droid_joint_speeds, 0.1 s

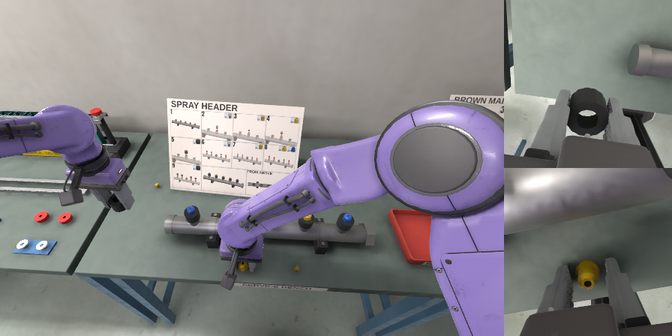R joints 130 -14 43 105 -33 -42 88, 366 48 17, 0 0 -100, 0 -100 0, 36. L joints 170 50 6 118 -34 -79 50, 424 344 182, 0 0 -100, 0 -100 0, 37. Torso joints 730. Base. Head 5 46. Camera 130 7 627, 69 5 -72, 8 -100 0

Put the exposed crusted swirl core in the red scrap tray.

[0.16, 0.12, 0.11, 0.08, 0.12, -0.15, -0.01, 0.62, 0.01, 0.00, -0.01, 0.01, 0.00, 0.00, 0.01, 0.71, 0.000, 0.000, 0.000, 0.00, 0.00, 0.00]
